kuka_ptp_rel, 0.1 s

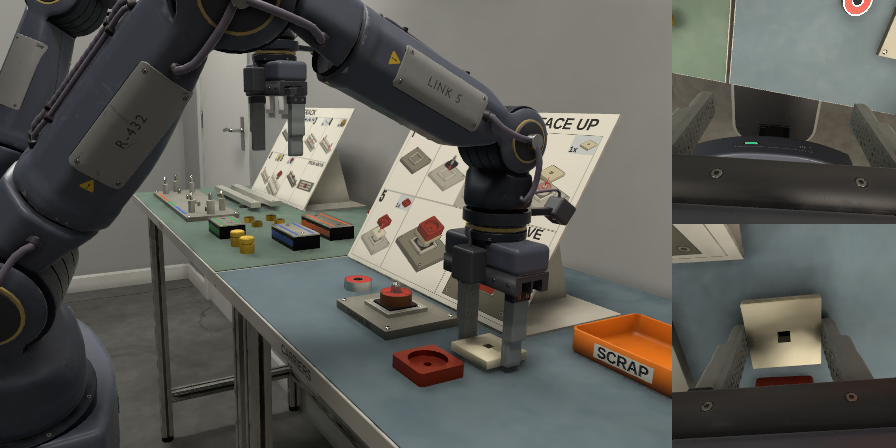R joints 23 31 9 80 -27 66 0, 507 -387 18, 0 0 -100, -8 -100 0, 57. L joints -41 33 -4 68 -14 92 38, 446 -5 214, 0 0 -100, 0 -100 0, 110. Torso joints 430. Camera 36 -797 275, 54 82 -20, 84 -55 1

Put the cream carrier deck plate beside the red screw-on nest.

R: PTP_REL {A1 0.05, A2 0.09, A3 -0.04, A4 0.10, A5 -0.03, A6 -0.20, A7 0.01}
R: GRIP(51.4)
